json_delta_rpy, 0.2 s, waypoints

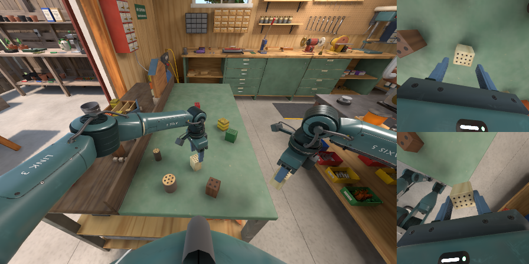R 377 -276 192, 1 0 -100, 65 -76 0, 47. L 544 8 94, 0 -1 -100, 87 49 -1, 64. Base. Head 0 40. Camera 114 0 586, 77 0 -64, 0 -100 0

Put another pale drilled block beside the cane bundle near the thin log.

{"right": {"position": {"x": 0.1, "y": 0.0, "z": 0.2}, "grip": 0.34}, "left": {"position": {"x": -0.5, "y": 2.5, "z": -3.0}, "rotation": {"roll": 0.0, "pitch": 0.0, "yaw": 0.2}}, "base": {"forward": -0.1, "left": 0.2, "turn_left": 0.0}}
